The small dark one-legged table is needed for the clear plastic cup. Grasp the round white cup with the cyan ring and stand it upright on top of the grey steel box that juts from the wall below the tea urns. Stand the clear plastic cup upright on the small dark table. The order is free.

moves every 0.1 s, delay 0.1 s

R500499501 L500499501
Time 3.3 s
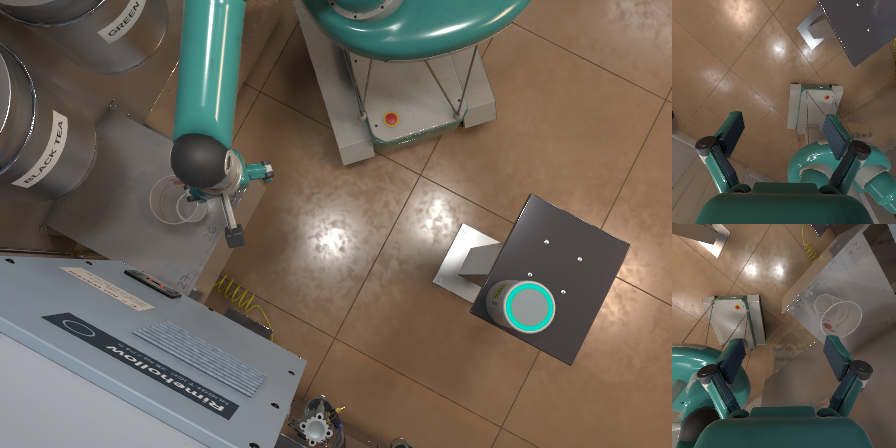C585 R456743286500600500404500471096e467680357 L655741313500600500404500471096e629687381

R505499505497504501500
R513499512493510503500
R519499518490514504500 L500498501
R520500519489515504500
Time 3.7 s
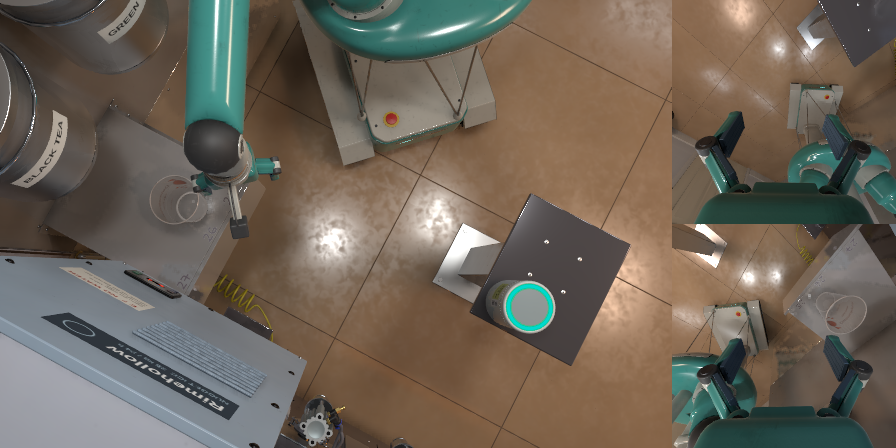C585 R460743289497600494402496480096e468677362 L655741313500600500404500471096e629687381

R519502519489515504500
R518504519489515503500
R516507519489515503500
R513511519490515504500
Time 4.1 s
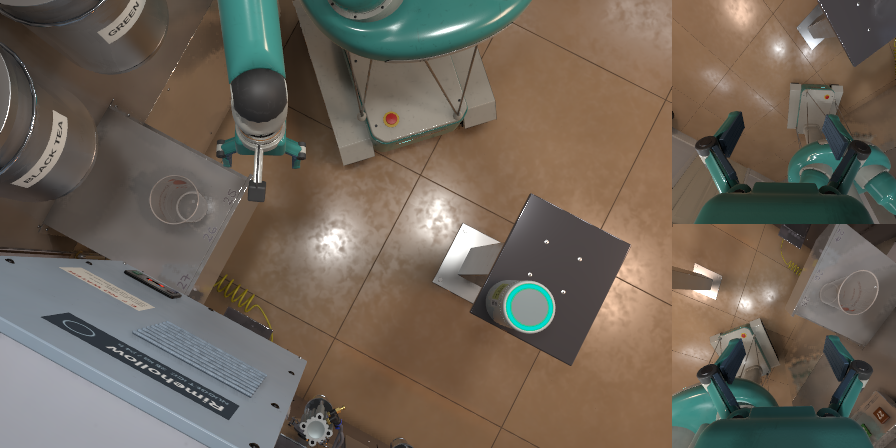C585 R468745297488597479401488504096e469673378 L655741313500600500404500471096e629687381

R507516517490515504500
R500520513489515503500
R493522508489515503500
R488522505490515504500
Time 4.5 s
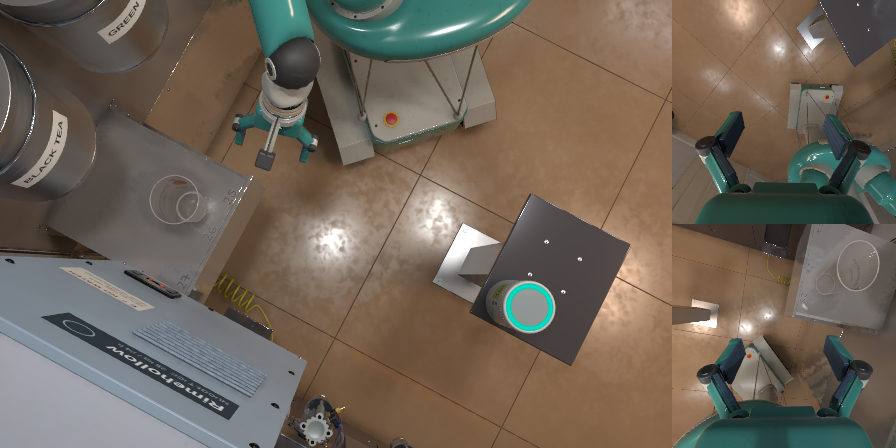C585 R470753303477592468405485527096e469673387 L655741314500600500404500471096e629687381

R485521501490515504500
R484520499489515504500
R482520498489515504500
R481519497489515504500
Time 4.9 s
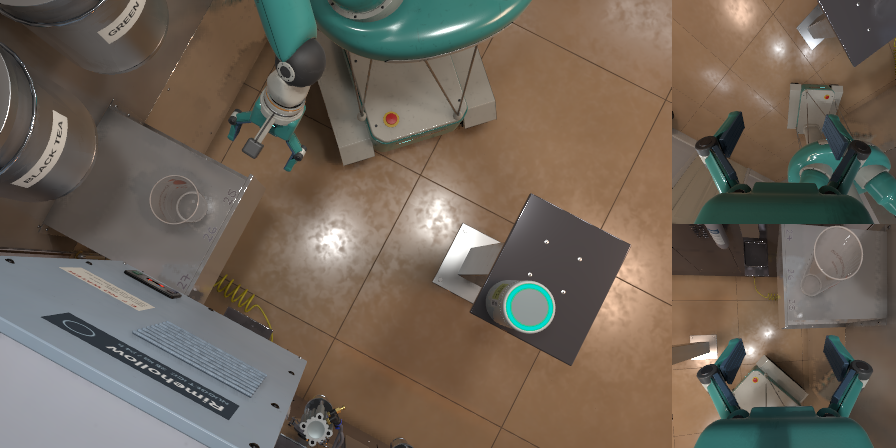C585 R463762304463584461414486549096e469672385 L655741314500600500404500471096e629687381

R481518495489515504500
R480517494489515504500
R479517494489516504500
R479516495489516504500
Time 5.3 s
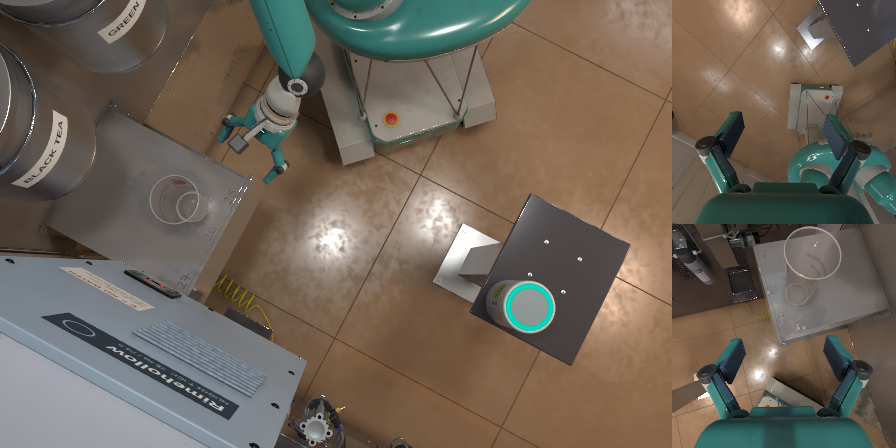C585 R455771301450576458428491568096e469674374 L655741314500600500404500471096e629687381

R479516494489515505500
R479516494489515505500
R485511495491511503500
R493504498
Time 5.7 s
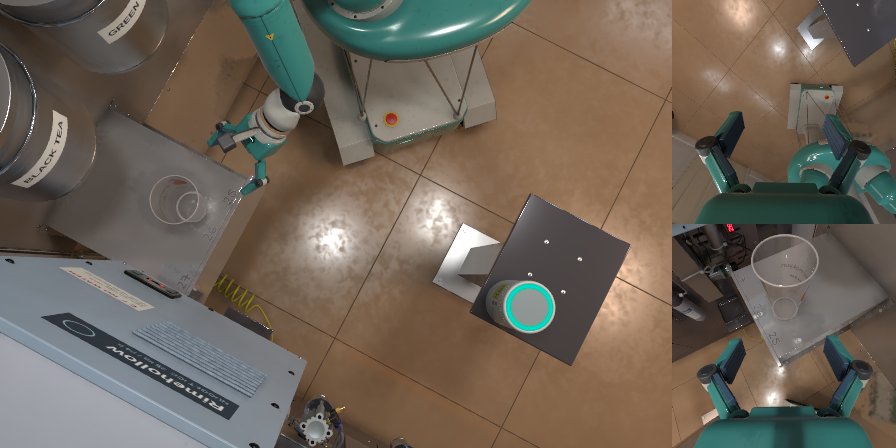C585 R447778299437566459445499583096e468678360 L655741313500600500404500471096e629687381

R498499501499502501500
hold
hold
hold
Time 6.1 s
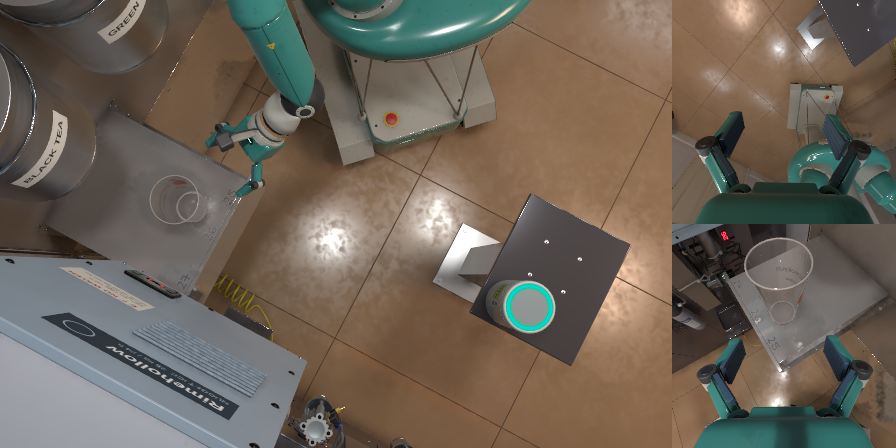C585 R446779299435564460447500585096e468680356 L655741314500600500404500471096e629687381

hold
hold
R500497501
hold
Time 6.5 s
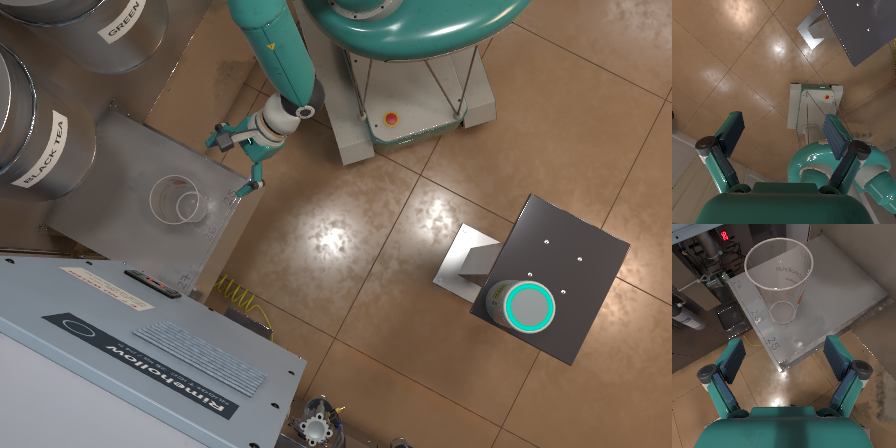C585 R446779299435564460447500585096e468680356 L655741313500600500404500471096e629687381

hold
hold
R497500499
R485504490
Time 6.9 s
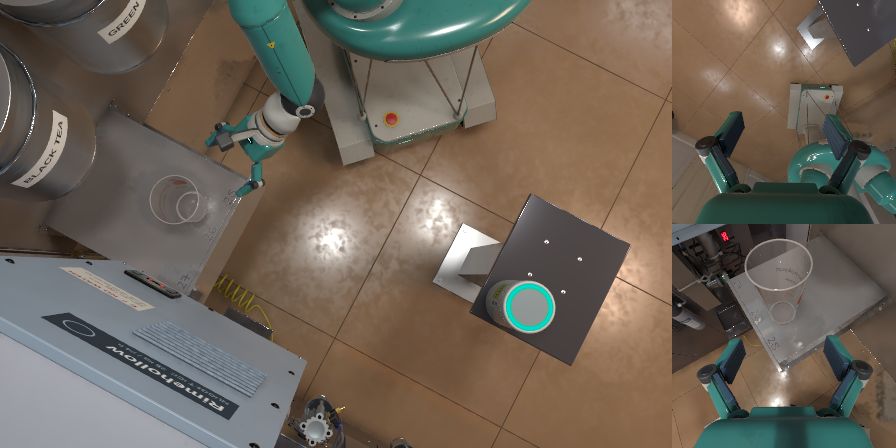C585 R446778299435564460447500585096e468680357 L655741313500600500404500471096e629687381

R473508481
R465511476
R464510476
R468506480
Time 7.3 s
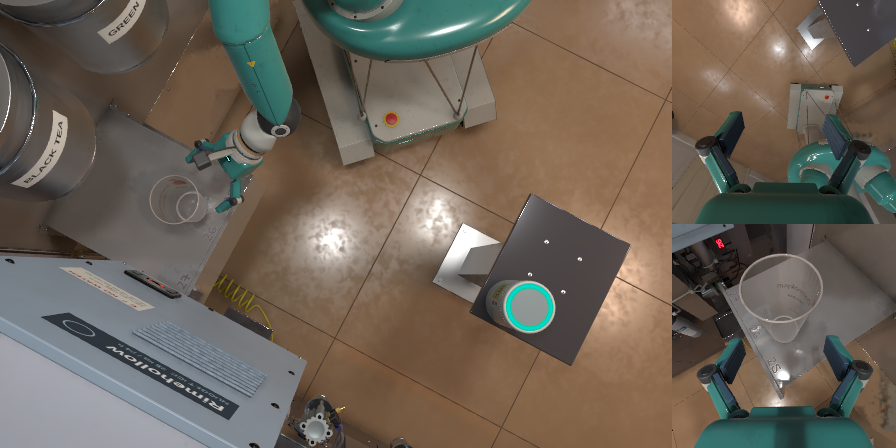C585 R434783290435564460447500585096e465683352 L655741313500600500404500471096e629687381

R473502484
R479499487
R484498490
R491498495
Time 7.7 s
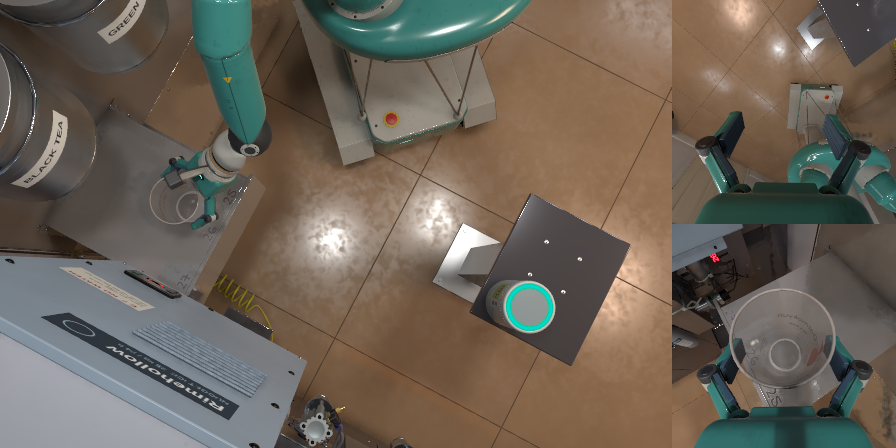C585 R423784284435564460447500585096e461687349 L655741313500600500404500471096e629687381

hold
hold
R500499500500499500478
R500499500
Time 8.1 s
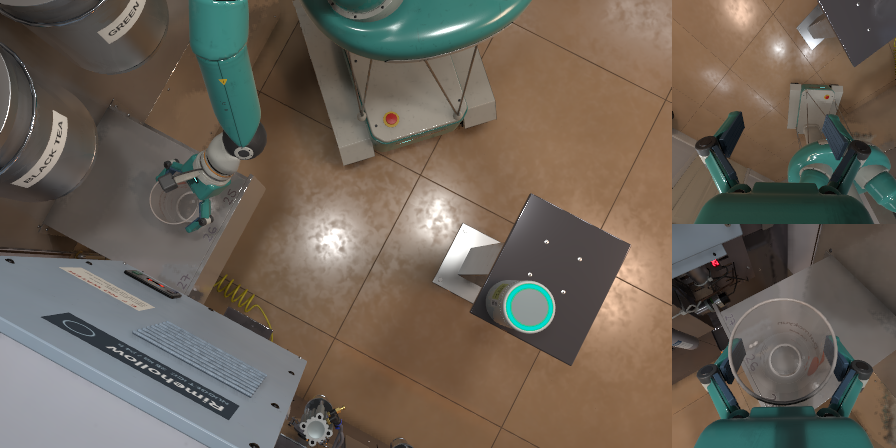C585 R422784283435564460447500585096e460688349 L655741314500600500404500471096e629687381

hold
hold
hold
hold
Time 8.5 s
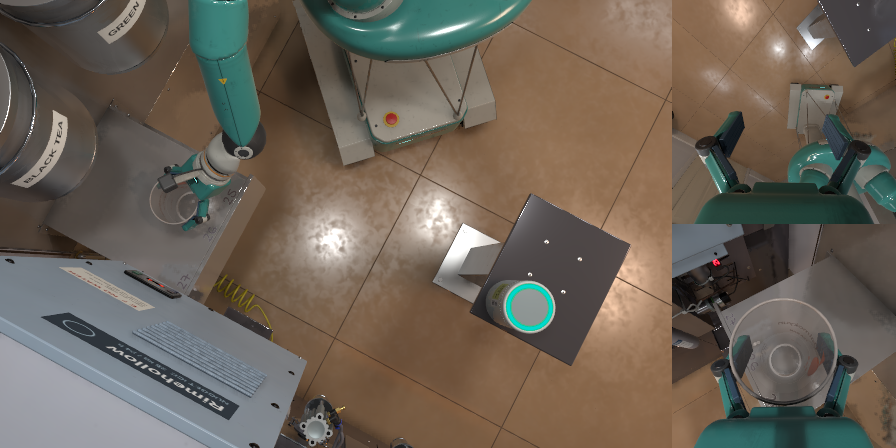C585 R422784283435564459446500584080e460688349 L655741314500600500404500471096e629687381

hold
hold
hold
R500500500500500500497
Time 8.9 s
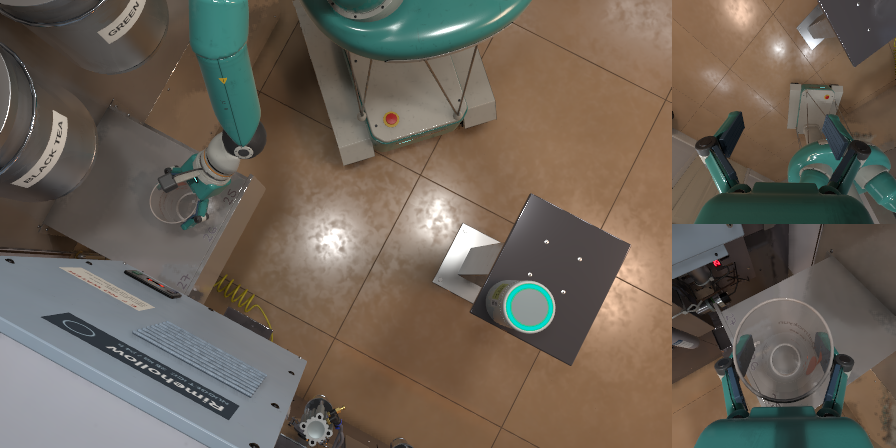C585 R422783283435564459446500584076e460688349 L655741314500600500404500471096e629687381

hold
hold
hold
hold
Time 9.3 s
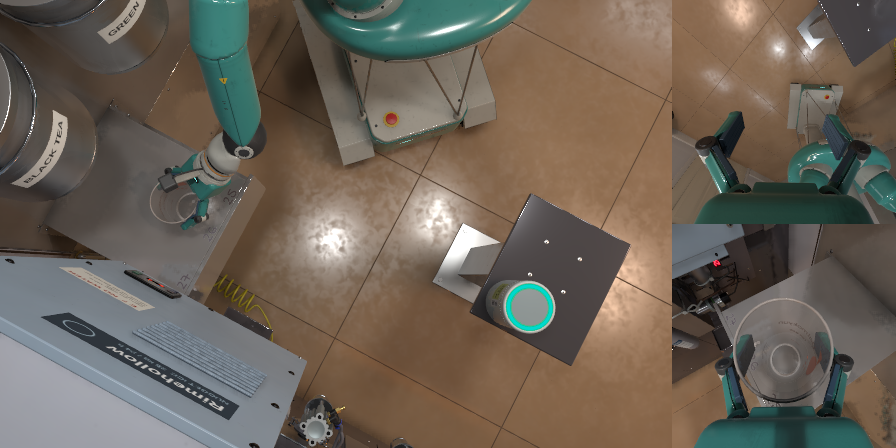C585 R422783283435564459447500584076e460688349 L655741314500600500404500471096e629687381

R502492501
R506483501
R515479499499498500500
R521481498499497500500
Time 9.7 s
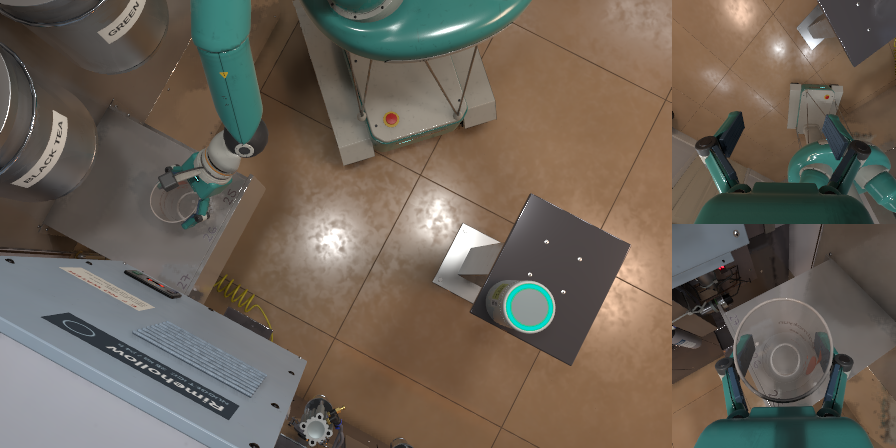C585 R424779283435564459446500584075e461686351 L655741313500600500404500471096e629687381

R515488498500497500500
hold
R500499500
hold
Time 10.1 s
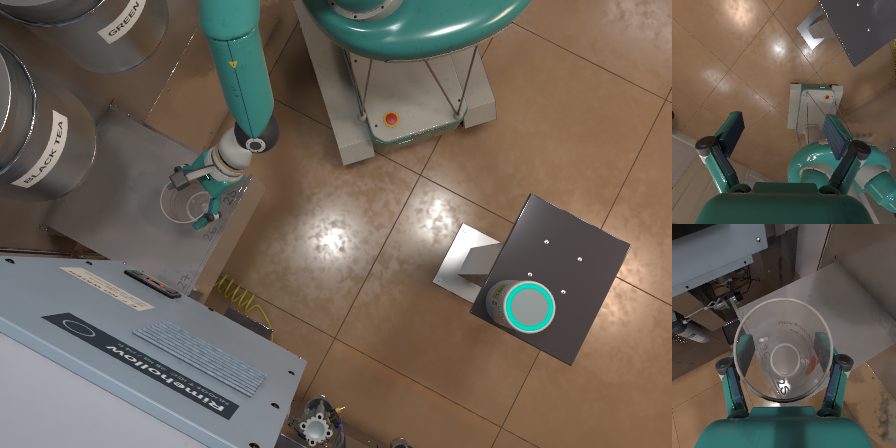C585 R429776282437564457443500582075e464683354 L655741313500600500404500471096e629687381

R503498500
R520495496500496500500
R539492491500492500500
R550491488500490500500
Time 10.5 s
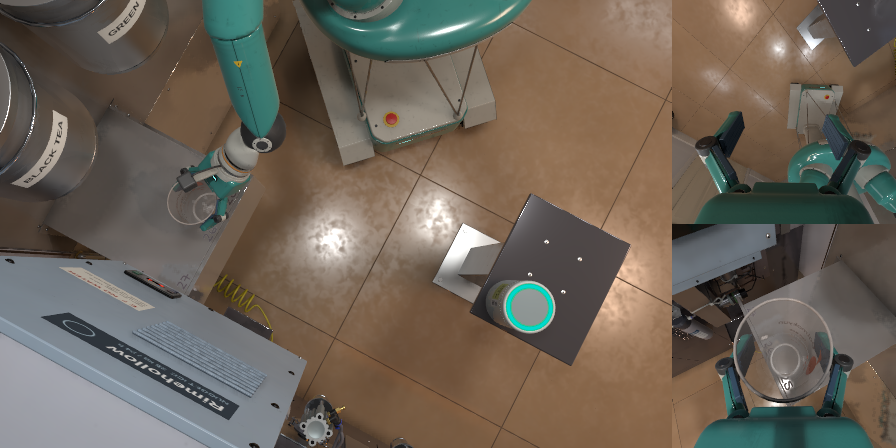C585 R435775281439564454440500580075e465682354 L655741313500600500404500471096e629687381

R554494487500489500500
R555497486500489500500
R555499486500489500500
R555499486500489500500
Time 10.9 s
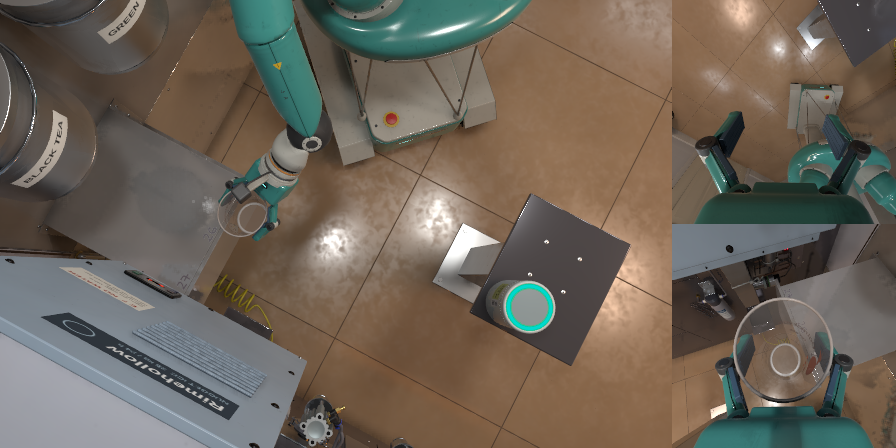C585 R458773275446564446429499570075e471681352 L655741313500600500404500471096e629687381

R555500486500489499500
R555501487499488499500
R555501489499488500500
R556501491500488500500
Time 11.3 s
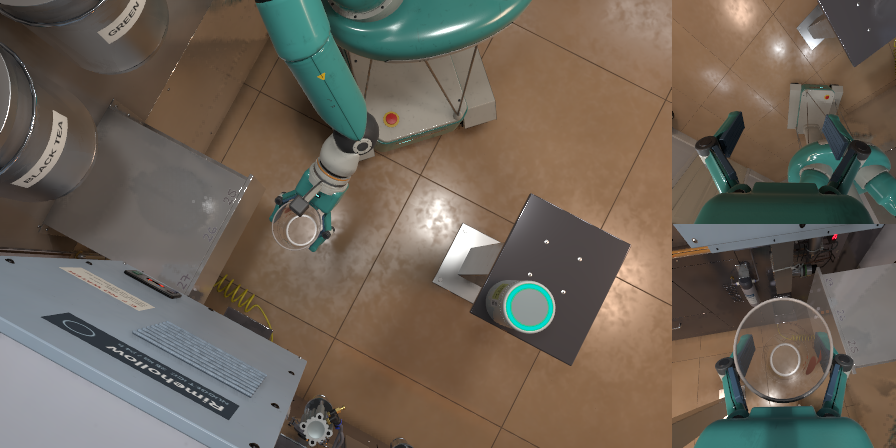C585 R481773269456564437418500557075e478682346 L655741313500600500404500471096e629687381

R556501492500489499500
R556501493500489499500
R556501495500488500500
R557500497500488500500
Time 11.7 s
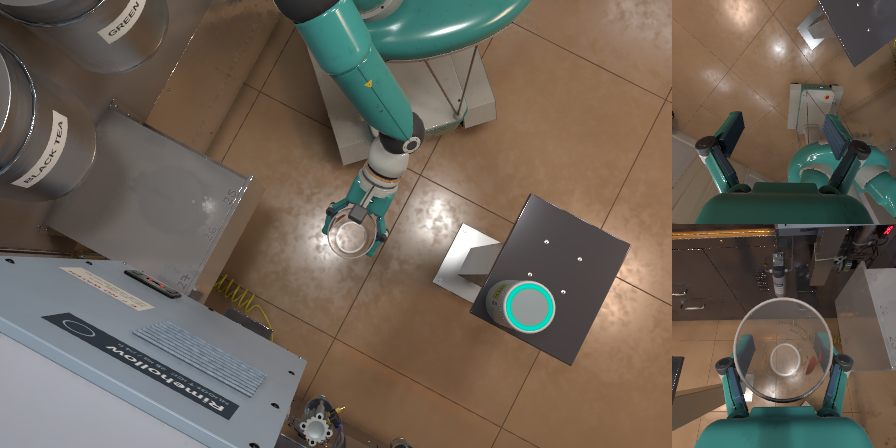C585 R506774266467564431410500543075e489683341 L655741313500600500404500471096e629687381

R557500499500489500500
R556501500500489499500
R556501502500488499500
R556501504500488500500
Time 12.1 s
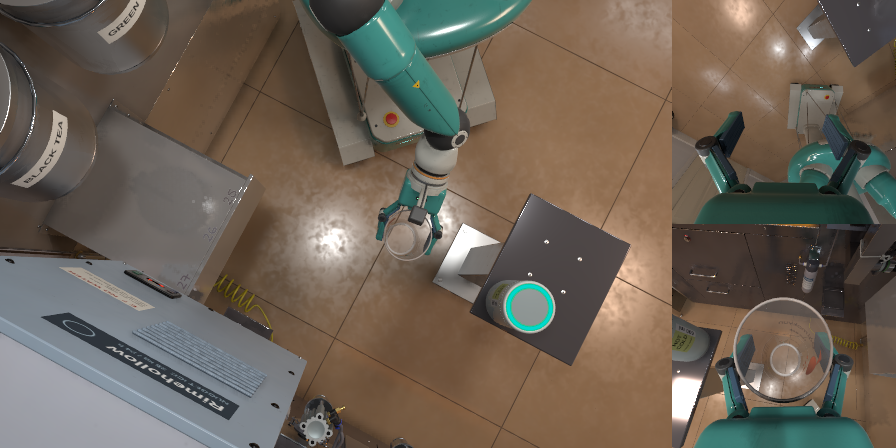C585 R530775266479565427404500528075e501685338 L655741313500600500404500471096e629687381

R557500506500488500500
R557500507500489499500
R556500509499489499500
R556501510499488500500
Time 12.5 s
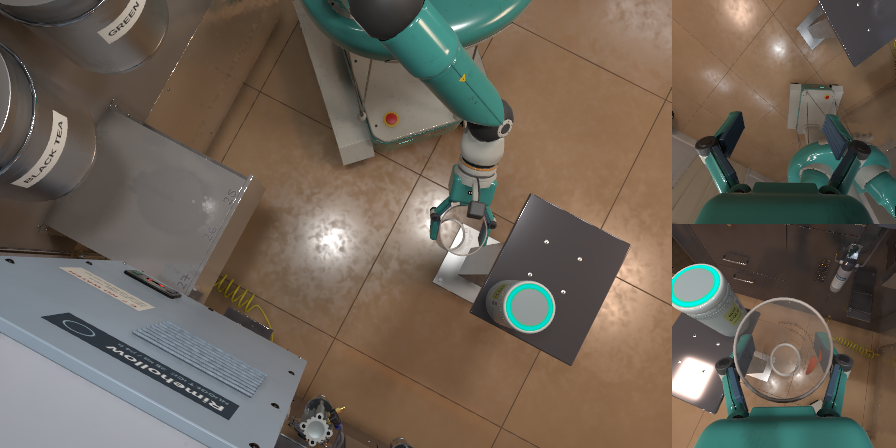C585 R554776268491565424401500512075e513687337 L655741313500600500404500471096e629687381

R556501509500488500500
R556501508500489499500
R556502507500489499500
R557502504500488500500
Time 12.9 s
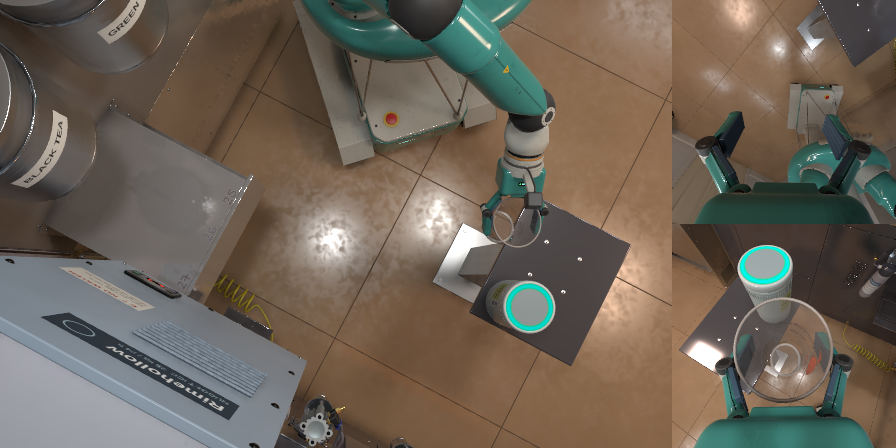C585 R578777272503564423400500495075e526691338 L655741313500600500404500471096e629687381

R556503500500488500500
R555504493500488499500
R552506485500488499500
R542508472500489500500
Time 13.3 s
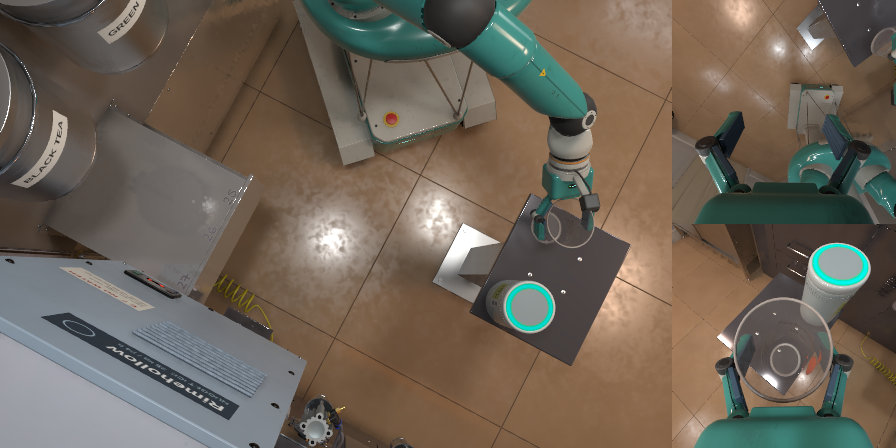C585 R602779270516564425402500478075e538698339 L655741314500600500404500471096e629687381

R530511462500489500500
R518515463500490499500
R511518471499493499500
R506518481499496499500
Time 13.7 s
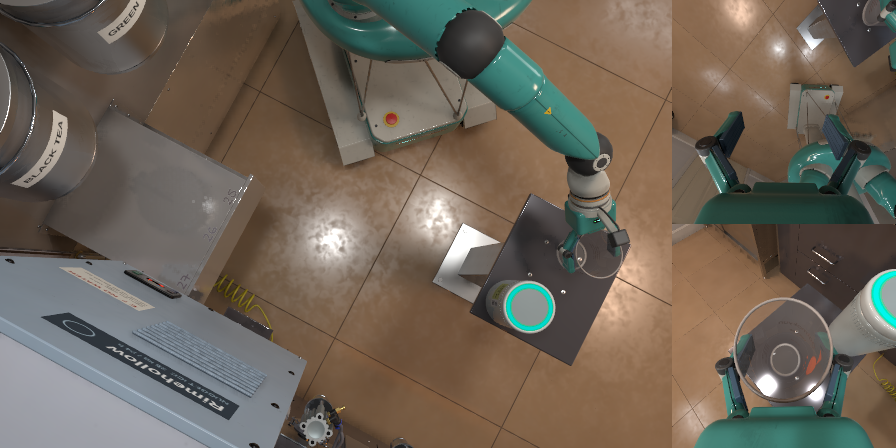C585 R615786256527565429406500465075e545712332 L655741313500600500404500471096e629687381

R503517489
R500514495
R499511499
R499505500
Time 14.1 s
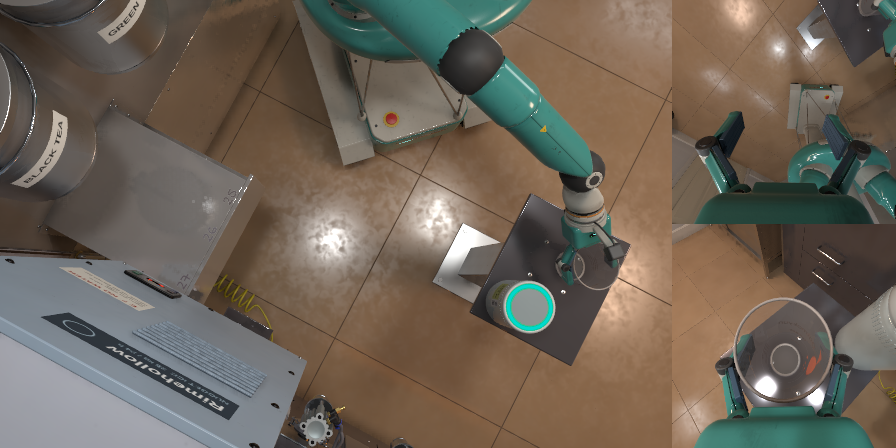C585 R616793252529564429407500463075e547720329 L655741313500600500404500471096e629687381

hold
hold
hold
R499502500500500500520
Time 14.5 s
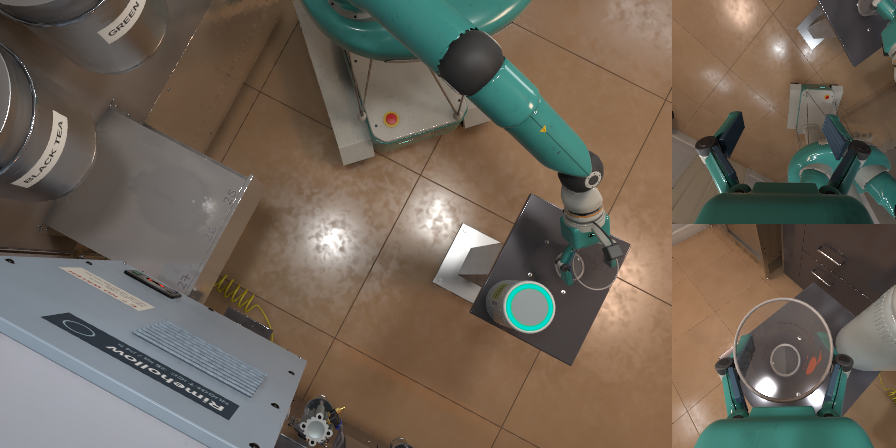C585 R616793252529564429407500462075e547721328 L655741314500600500404500471096e629687381

hold
hold
hold
hold
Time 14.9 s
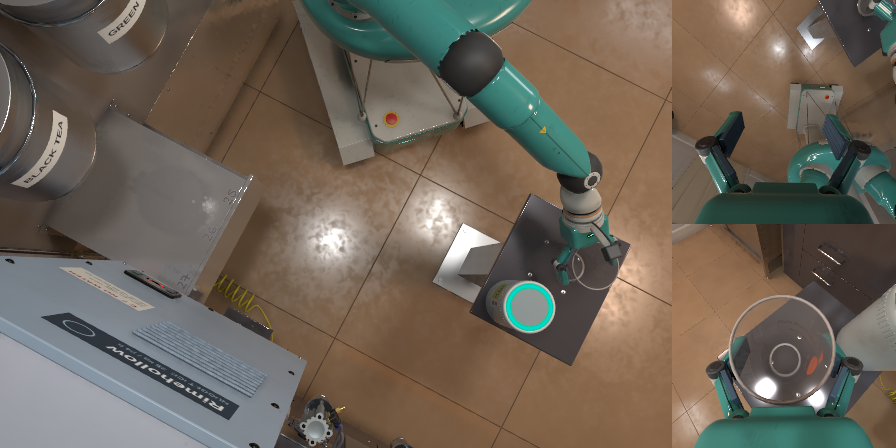C585 R616794252529564429407500462092e547722328 L655741313500600500404500471096e629687381

hold
hold
hold
R495498513
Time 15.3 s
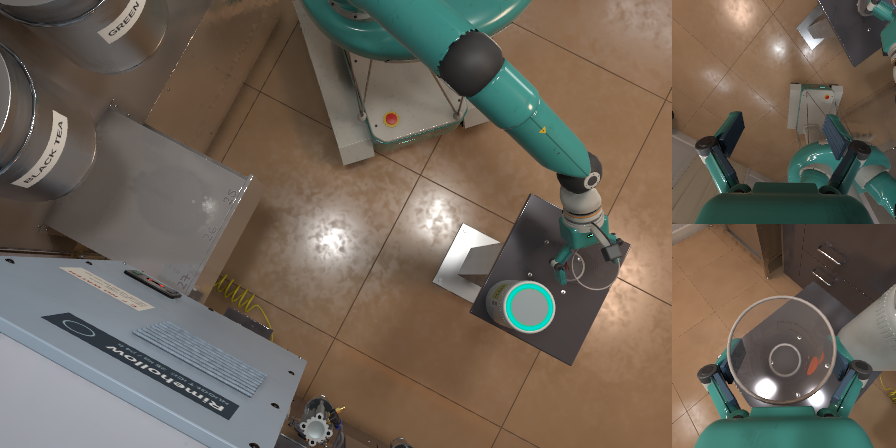C585 R616794252529564429407500462096e547721328 L655741313500600500404500471096e629687381

R489497526
R483495534
R477493533
R466491520
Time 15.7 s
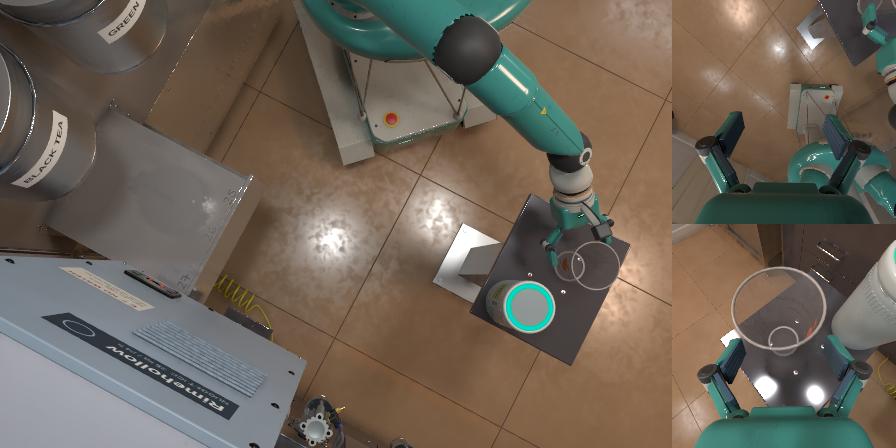C585 R611793263529564429407500462096e544714330 L655741314500600500404500471096e629687381

R456490505
R451490496
R452490493
R455490492
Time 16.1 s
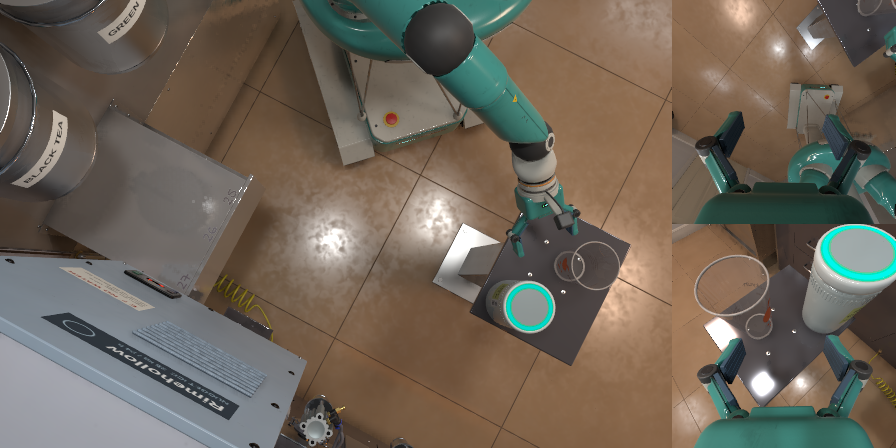C585 R593790265529564429407500462096e532703330 L655741313500600500404500471096e630687381

R458490492
R464492493
R471494495
R484496497
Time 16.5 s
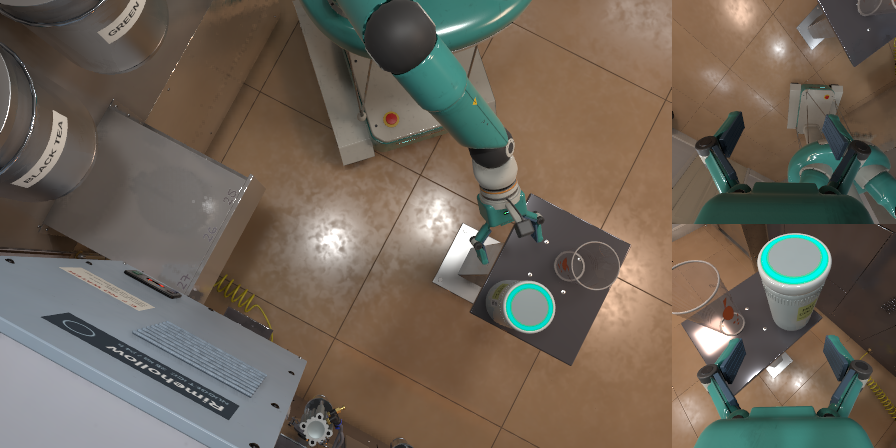C585 R576786262529564429407500462096e518697329 L655741313500600500404500471096e630687381

hold
hold
hold
R506504484
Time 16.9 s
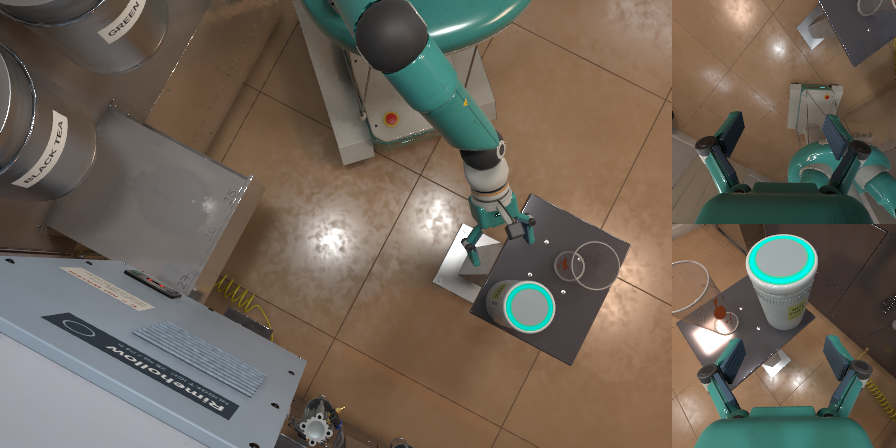C585 R574786261529564429407500462096e515696329 L655741313500600500404500471096e629687381

R513509468
R516512460
R517510460
R515505465500500500500
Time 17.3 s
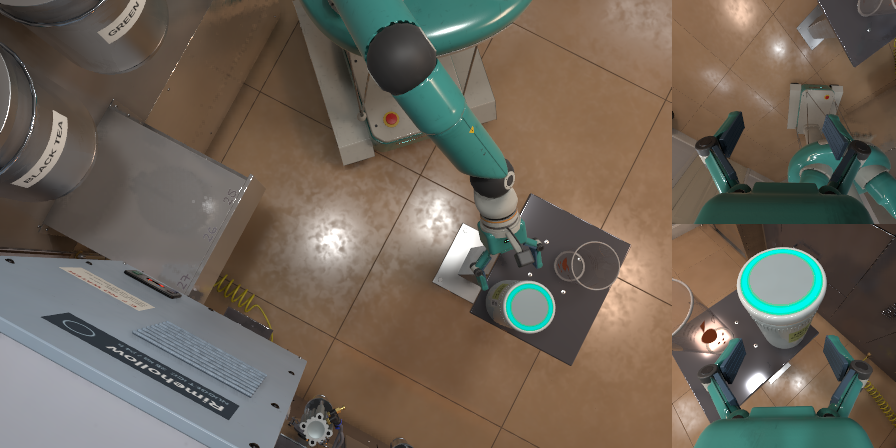C585 R579790248529564429407500463096e519703324 L655741313500600500404500471096e629687381

R512502471
R509499477
R507498482
R504497490
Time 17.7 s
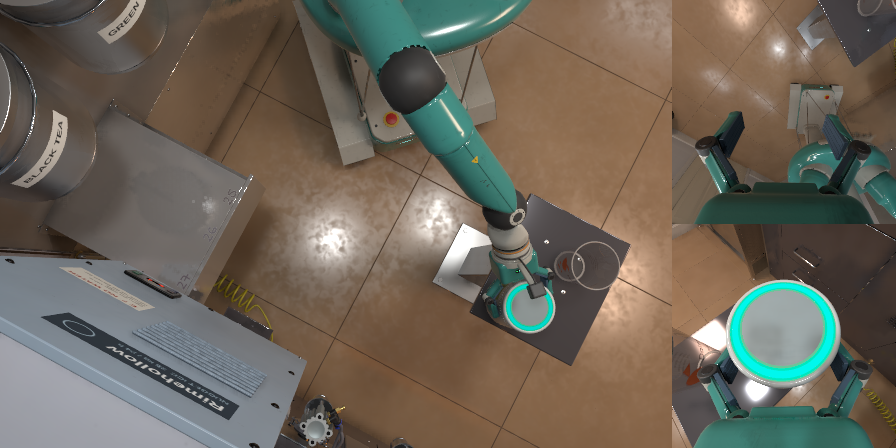C585 R584792236529565429407500463096e524713319 L655741313500600500404500471096e629687381

hold
hold
hold
R500498500500500500484
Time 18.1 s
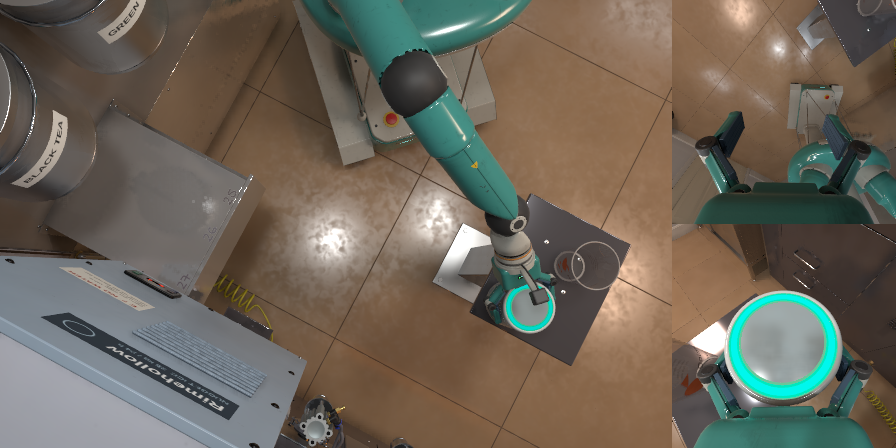C585 R584791234529564429407500463096e525715319 L655741313500600500404500471096e629687381

hold
R500499501
R500499501
hold
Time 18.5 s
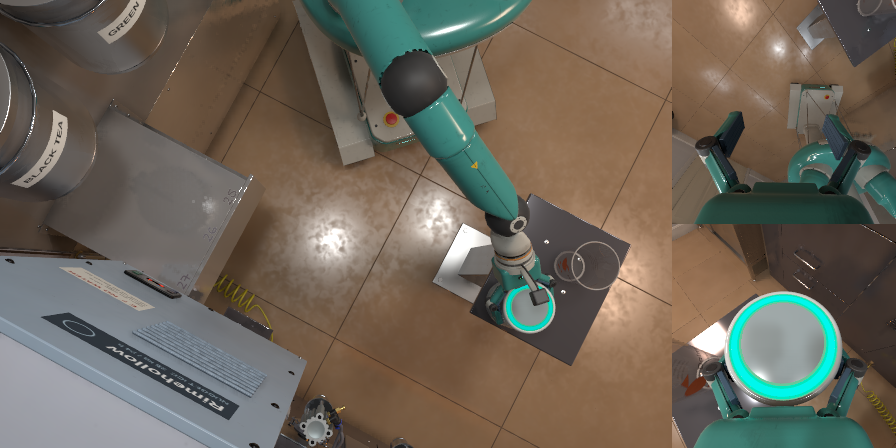C585 R584791234529564429407500463091e525715319 L655741313500600500404500471096e629687381

hold
hold
hold
R499491502
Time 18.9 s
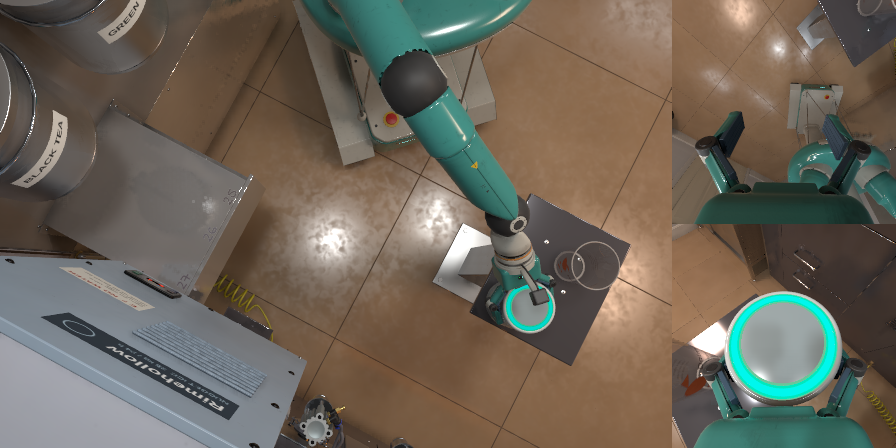C585 R584791234529564429407500463090e525715319 L655741313500600500404500471096e629687381

R496483504
R489476506499502500500
R483478509499504500500
R487485506
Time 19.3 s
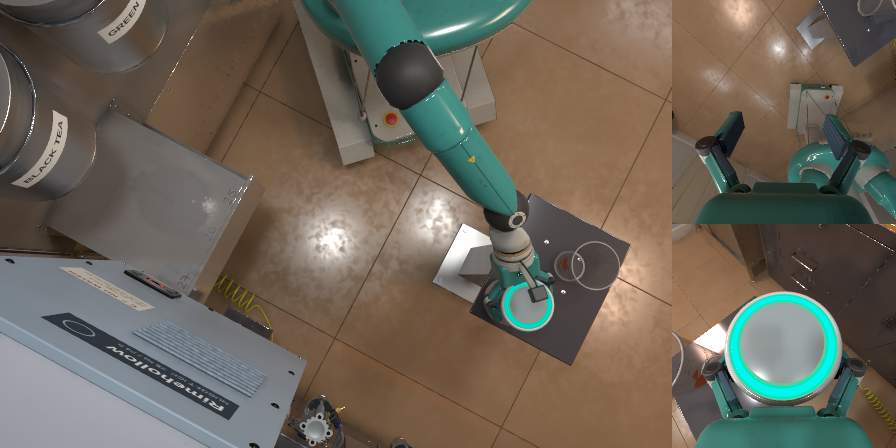C585 R581785236527564428407500464090e523711320 L655741313500600500404500471096e629687381

hold
hold
hold
hold
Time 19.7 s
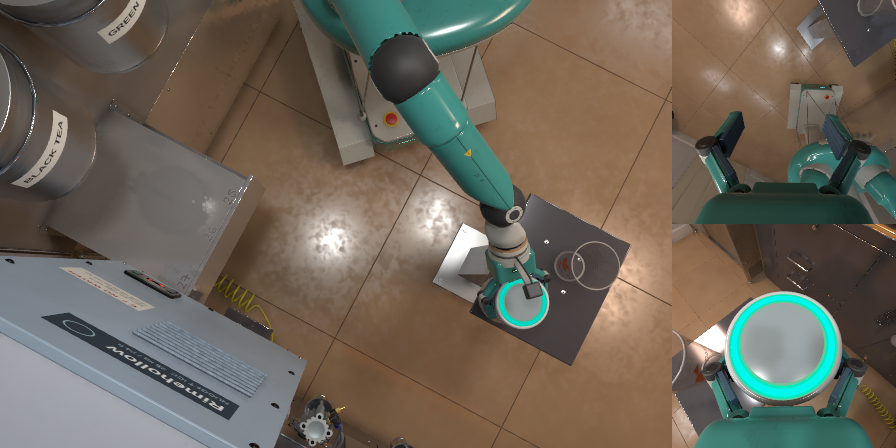C585 R579784237526564428406500466090e521707322 L655741313500600500404500471096e629687381

hold
R500497501
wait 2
R481490507500506500500
R461484513500512500500
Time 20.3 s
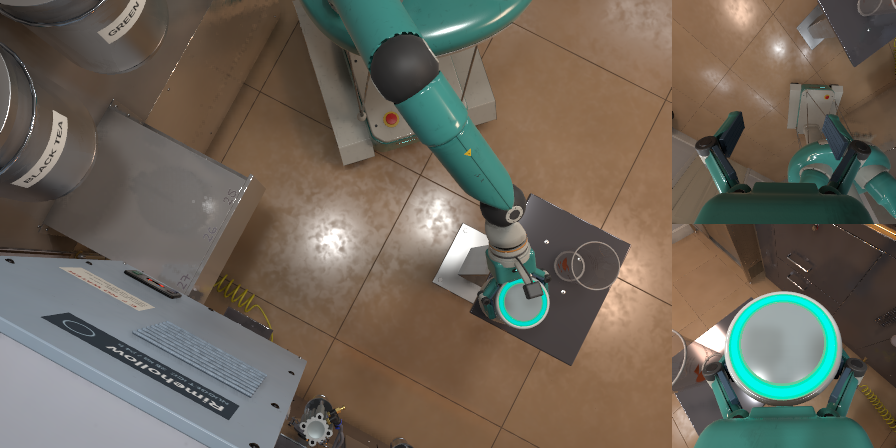C585 R578783237525564428406500467090e521707322 L655741313500600500404500471096e629687381

R448483516500515500500
R445487517500516500500
R443490516500517500500
R442491516501517500500
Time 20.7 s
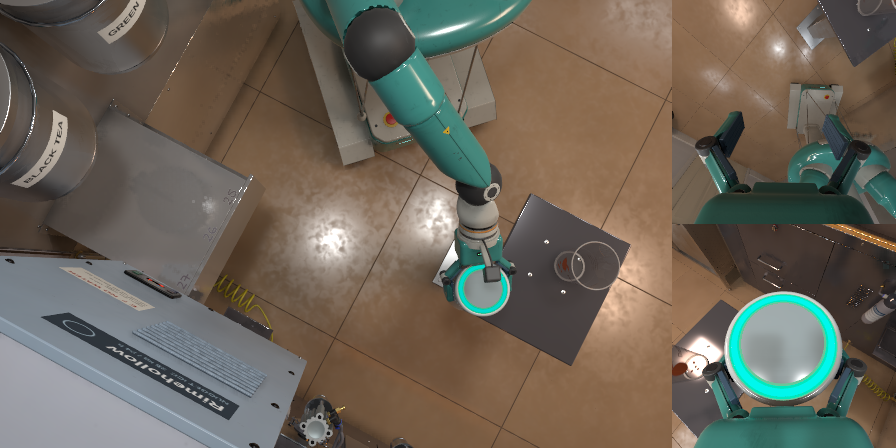C585 R557778243510564424401500488090e512697327 L655741313500600500404500471096e629687381

R442492516501516500500
R442493516500516501500
R442494516500517501500
R442494516500517500500
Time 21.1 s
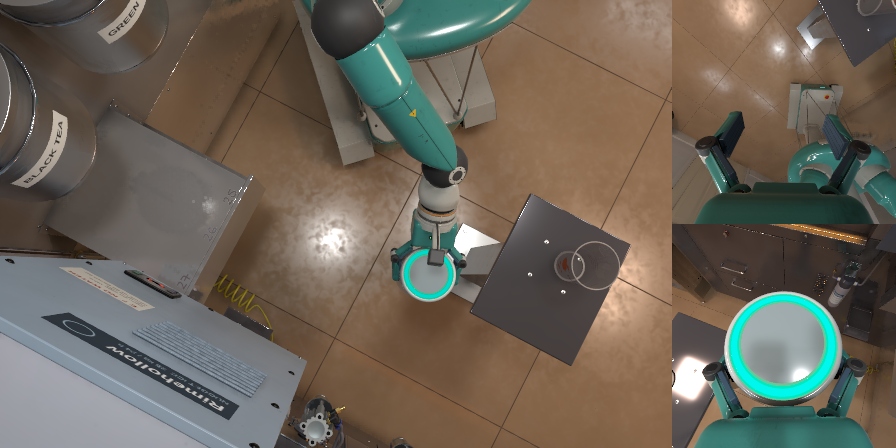C585 R533775250492564424401500511090e501690332 L655741313500600500404500471096e630687381

R442494516500517500500
R442495517500517500500
R442495517500517501500
R442494517500516501500
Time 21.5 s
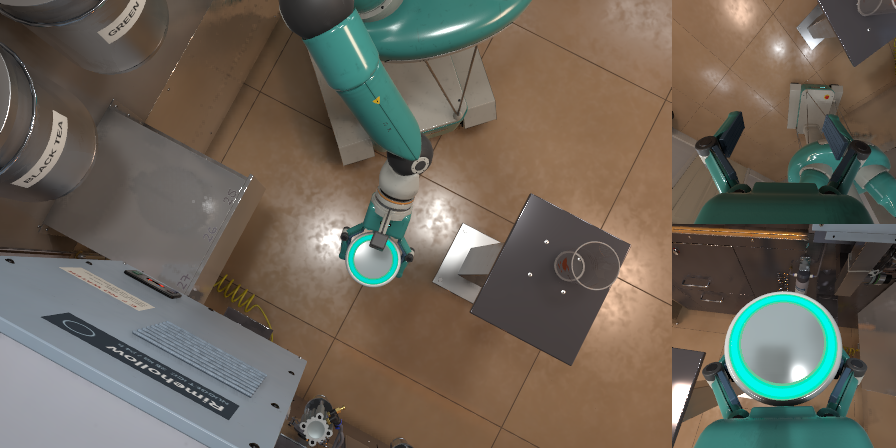C585 R509774256474564428406501534090e491686337 L655741313500600500404500471096e629687381

R442494517501516500500
R442494517501517500500
R443494517500517501500
R443494517500517501500
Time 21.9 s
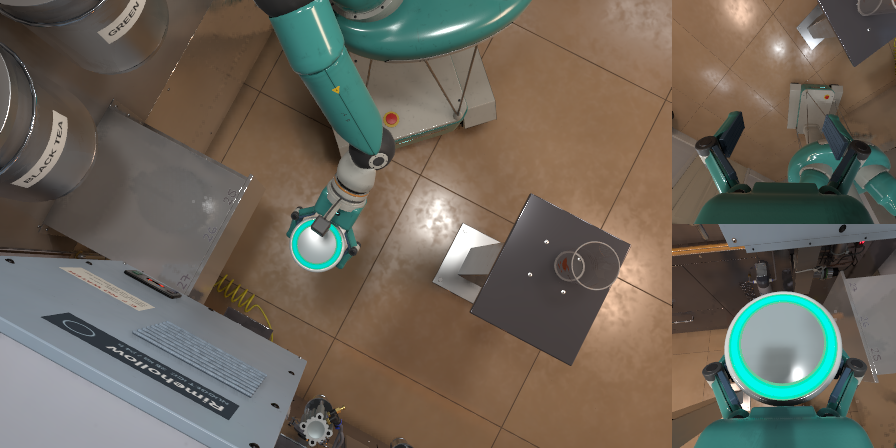C585 R485772263458565436417500555090e482683342 L655741313500600500404500471096e629687381

R443494517500517500500
R443494517500516500500
R444494517500516500500
R444494517500516500500
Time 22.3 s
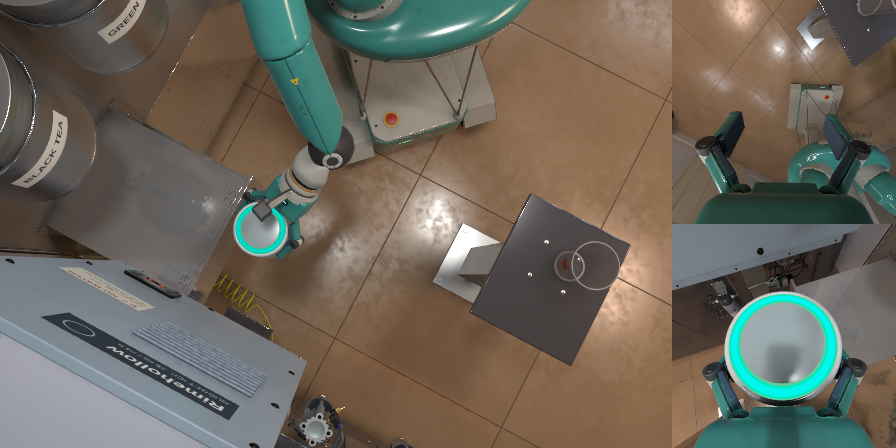C585 R460770269444565448432500573090e475682347 L655741313500600500404500471096e630687381

R444495517500516501500
R444496517500516501500
R445497517500516500500
R445499516500516500500
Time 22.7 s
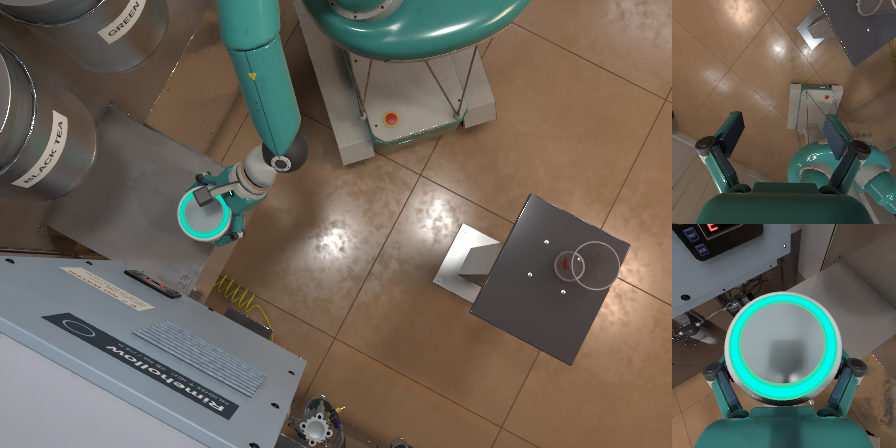C585 R436769276433564462451500587090e468683350 L655741313500600500404500471096e630687381

R446502516500516500500
R448505516500516501500
R456509514500513501500
R466513511500510500500
